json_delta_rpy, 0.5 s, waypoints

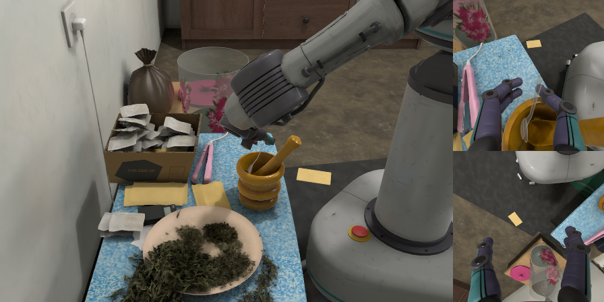R 260 -171 283, 0 0 -100, 0 100 0, 83, tips 0 -50 96, 8 49 97, -8 49 97. L 314 137 120, 23 -67 -70, -96 -29 -3, 15, tips 0 14 96, 8 -13 97, -8 -12 97. Camera -193 777 643, 57 -60 -56, -72 -69 0

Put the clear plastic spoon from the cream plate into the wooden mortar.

{"right": {"position": {"x": 0.1, "y": 0.4, "z": 0.0}}, "left": {"position": {"x": -1.9, "y": 4.3, "z": 3.9}, "rotation": {"roll": -0.3, "pitch": 0.4, "yaw": 0.1}, "grip": 0.26, "thumb": {"thumb_x": 0.0, "thumb_y": 3.1, "thumb_z": -0.1}, "index": {"index_x": 0.0, "index_y": -3.7, "index_z": 0.0}, "middle": {"middle_x": 0.0, "middle_y": -4.0, "middle_z": 0.0}}}
